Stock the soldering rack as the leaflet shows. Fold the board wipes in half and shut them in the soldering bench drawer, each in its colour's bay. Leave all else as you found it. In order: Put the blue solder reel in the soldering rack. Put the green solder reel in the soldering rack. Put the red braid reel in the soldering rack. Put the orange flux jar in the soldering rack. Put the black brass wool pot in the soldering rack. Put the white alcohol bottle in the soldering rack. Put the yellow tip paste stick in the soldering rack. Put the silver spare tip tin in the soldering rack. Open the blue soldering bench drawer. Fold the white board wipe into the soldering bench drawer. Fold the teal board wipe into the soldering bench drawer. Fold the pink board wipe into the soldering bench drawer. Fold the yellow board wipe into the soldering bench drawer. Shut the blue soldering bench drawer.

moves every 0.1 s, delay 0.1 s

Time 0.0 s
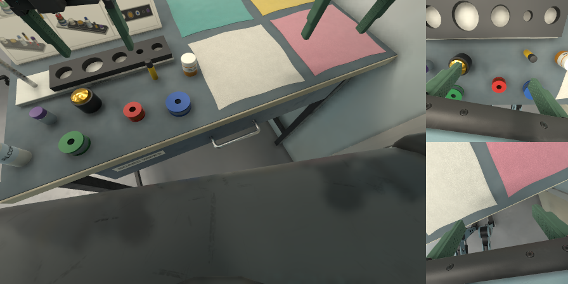C567 R563554334500600500599500514110e620532293 L446554324500600500599500514110e392532280 E491568

hold
E502490
E506466
E513432
E519400
E523378
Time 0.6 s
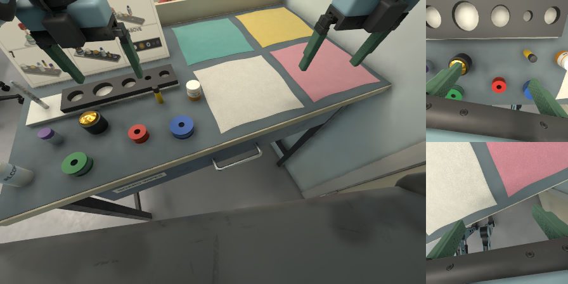C554 R567557328500600500599500510110e622535284 L449558322500600500599500510110e394536280 E494554

E524372
E522383
E517410
E510446
hold
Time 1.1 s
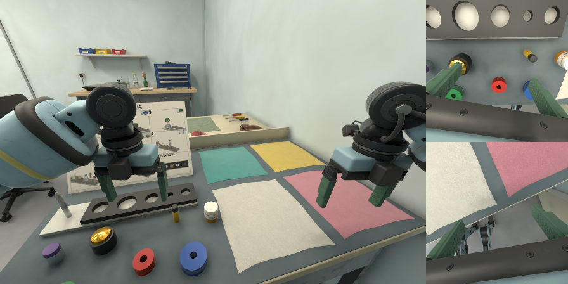C521 R576568315500600500600500501110e626546266 L458569321500600500600500501110e399547284 E500522

hold
hold
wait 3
E503503
E519521
E546551
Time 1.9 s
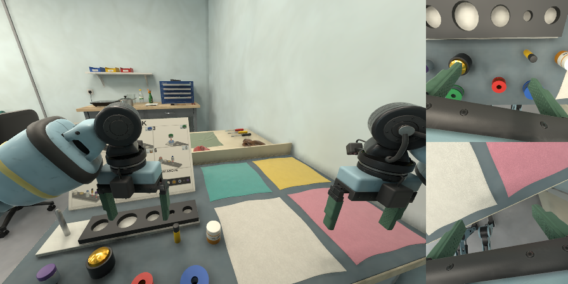C520 R577569314500600500600500499110e627547265 L460569321500600500600500499110e400547285 E500521

E573581
E587597
E581590
E557563
hold
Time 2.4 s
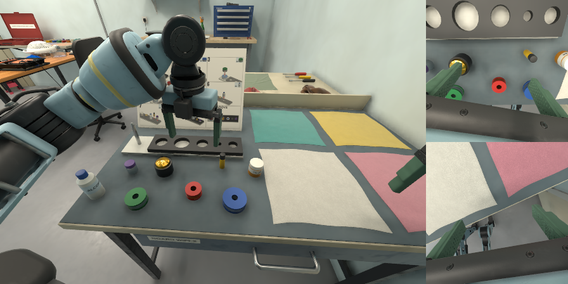C544 R604560283500600500593500462110e631538219 L497561333500600500593500462110e428539322 E522544

hold
hold
hold
hold
hold
L483496500500498500500e482492499
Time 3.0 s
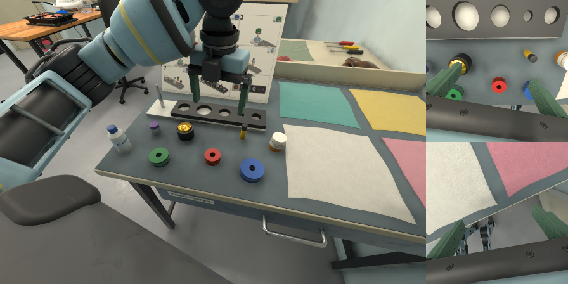C548 R607559276500600500590500456110e630537210 L504559334500600500590500456110e435537328 E526549

L466491499500496500500e462482496
L459489499500495500500e456478493
L461489498500496500500e458479490
Re500498499 L461490498500496500500e458480487
Re500497499 L459489499500495500500e458480484
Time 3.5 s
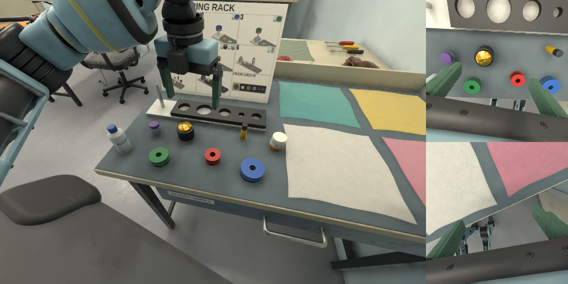C548 R607559276500600500590500456110e630537210 L482554334500600500593500464110e413527324 E526549

L459491499499495500500e461483482
L460490499499495500500e464486481
L461490499500495500500e467495482
L460489500500496500500e470501483
L460490499500496500500e472504483
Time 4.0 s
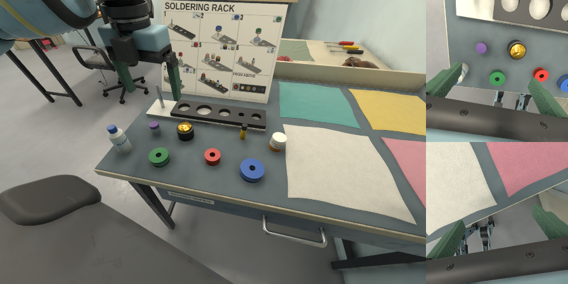C548 R607559276500600500590500456110e630537210 L463549334501600500596499471110e393522314 E526549

L460490499500495501500e472505482
L461491499500495501500e475505482
L464491499500496500500e479504483
L477494499e486502488
Le497500497
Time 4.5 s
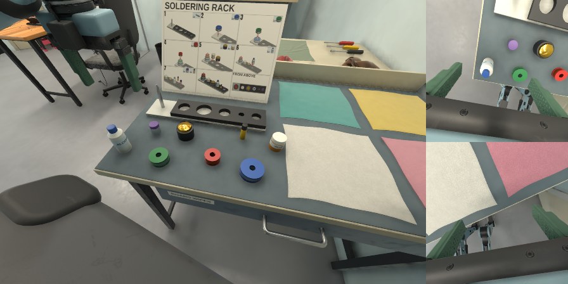C548 R607558276500600500590500456110e630537210 L444544333501600500598499478110e381524305 E526549

hold
hold
hold
hold
E496493
E487475
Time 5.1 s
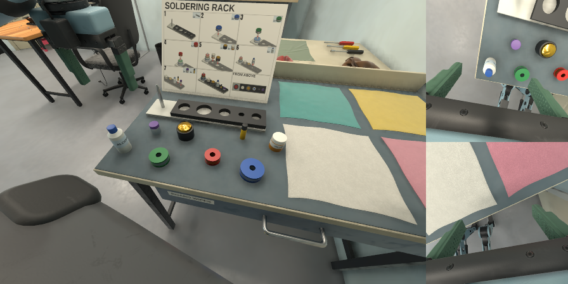C548 R607559276500600500590500456110e630537211 L444544333500600500598500478110e381524305 E526548

E478458
E476455
E483468
hold
hold
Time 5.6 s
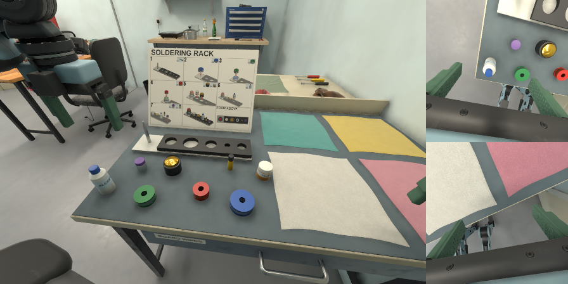C537 R602562284500600500594500465110e632540221 L434547325500600500599500488110e374528291 E520538

hold
hold
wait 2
L505502498
L512503496
L520504494499501500500
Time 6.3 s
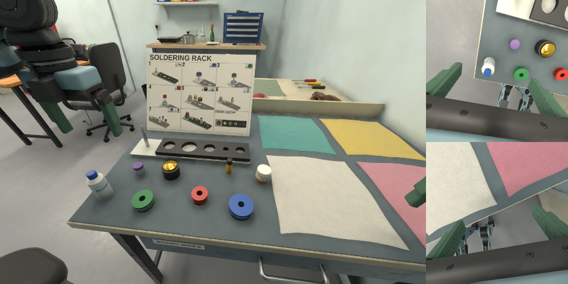C537 R602562285500600500594500465110e632540222 L436548324501600500599499488110e375528291 E520538

L526506493499502500500
L534509490500503500500
L540510488500504500500
L545511486500504500500e525490519
L547512486500504500500
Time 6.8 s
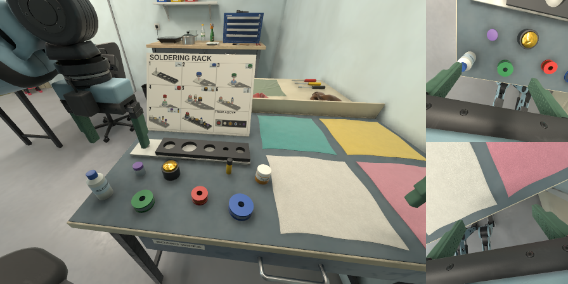C537 R602562285500600500594500465110e632540222 L456553318500600499599500483110e385525300 E520538

L547513486500504500500
L547514486500504499496
L547514487500504499500
L546515488500504500495e539495517
L545516490500503500500e540497515
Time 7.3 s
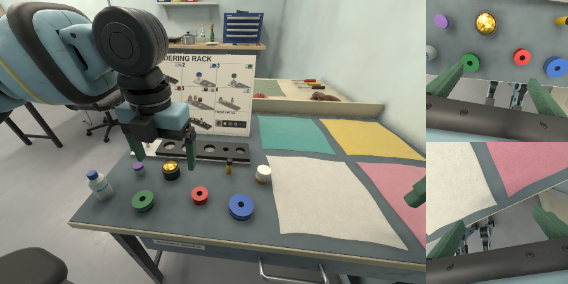C537 R602562285500600500594500465110e632540222 L481561310500600500597500475101e406522311 E520538

L544517490500503499494e539500513
L543518490500504499500e540501511
L542518490500504499495
L541519491500504500500
L538518493500503500496
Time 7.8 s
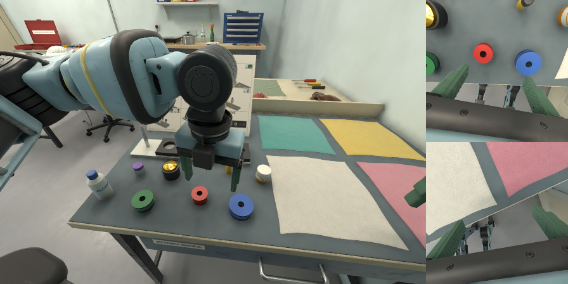C537 R602562285500600500594500465110e632540222 L506572305499600499595500468086e428523317 E520538

L533515494500503499500
L526512495
L518508496501502499500
L512506498
L506503499
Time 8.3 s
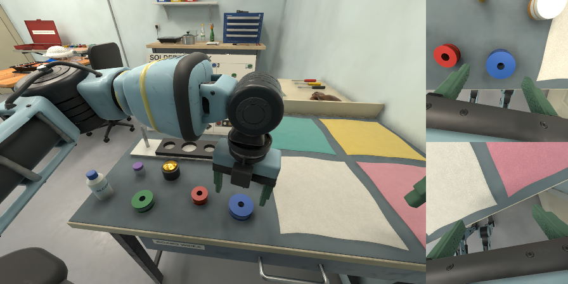C537 R602562285500600500594500465110e632540222 L517577303500600500594500465086e441526317 E520538

L502501500500500500503
hold
L500499500500500500496
hold
hold
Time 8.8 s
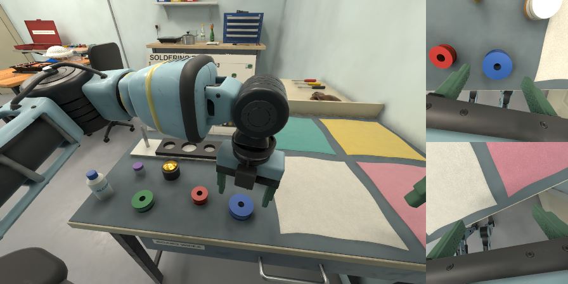C537 R602562285500600500594500465110e632540222 L517577303500600500594500465085e442526317 E520538

hold
L500507500500500500496e500500500
L500515500
L500522500500500500494
L500525500
L500522501500500500497
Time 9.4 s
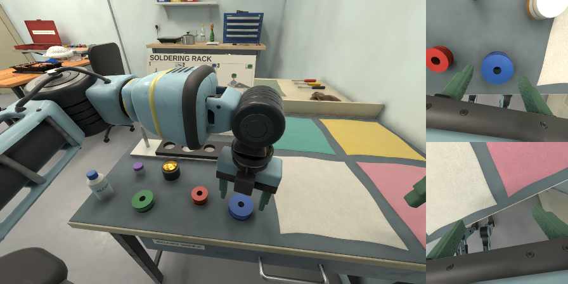C537 R602562285500600500594500465110e632540222 L518584303500600500594500465075e442530318 E520538

L500517501
L500509501
L500503500
hold
L500500500500500500494
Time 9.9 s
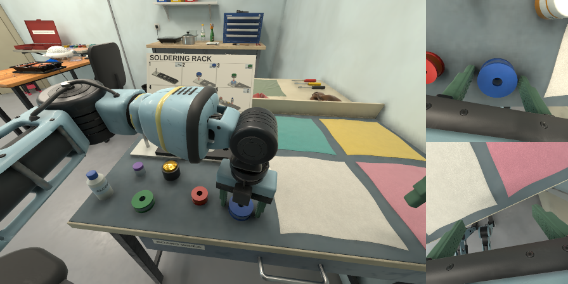C537 R602562285500600500594500465110e632540222 L518590303500600500594500465072e442532318 E520538

hold
L500500500500500500494
hold
L500500500500500500494
hold
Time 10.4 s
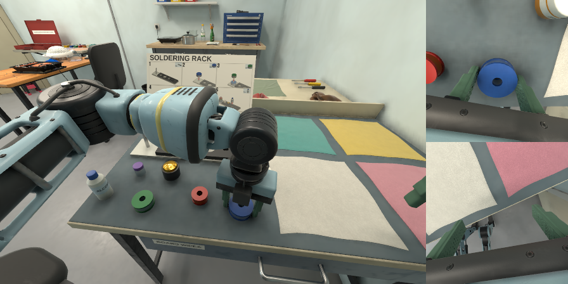C537 R602562285500600500594500465110e632540222 L518590303500600500594500465058e442532318 E520538

L500500500500500500494
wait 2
L499494500
L499486500
L498477501
L497471502e495482498
